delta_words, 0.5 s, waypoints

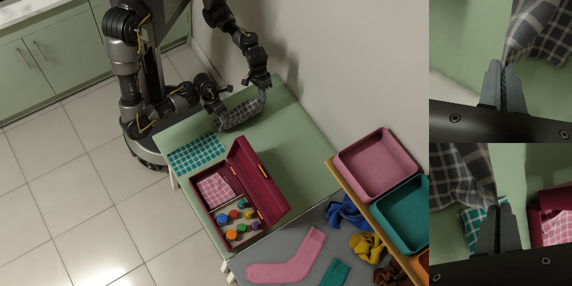R 89 1597 813, 38 88 -29, 47 -45 -76, 3. L 268 1597 925, 24 89 -40, -46 46 76, 3. Base. Camera 1753, 3 91 40, 100 -3 0

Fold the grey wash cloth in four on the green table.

R right 19 down 37 near 30 cw 2 tipleft 4 close 3 L right 18 down 37 near 30 tipaway 2 tipleft 1 open 2 B500500500
